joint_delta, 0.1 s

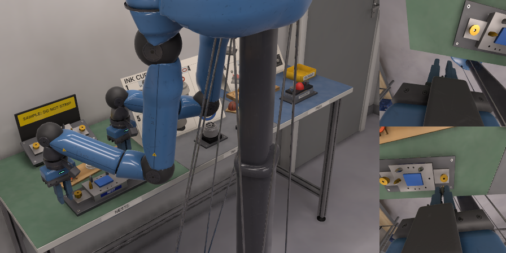R joints -40 1 111 0 -112 62, 351 8 116, 0 -1 -100, -38 -93 1, 10. L joints 10 0 113 0 -112 -40, 418 278 117, 0 0 -100, -50 -87 0, 18. Torso joints 834. Base. Camera -371 1131 968, 33 -80 -50, -93 -36 -5

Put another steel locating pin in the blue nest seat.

R463560427502517583490 L501500500501500499500 B500500500
